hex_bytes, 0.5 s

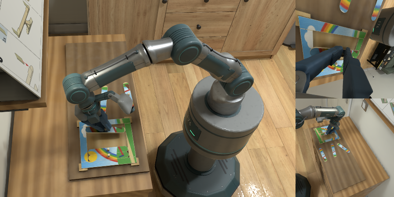R -45 1072 697, 40 92 4, 91 -40 9, 8. Camera 1143, 8 78 62, 99 -10 0

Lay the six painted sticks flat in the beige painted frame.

61B7FA901800834795E92
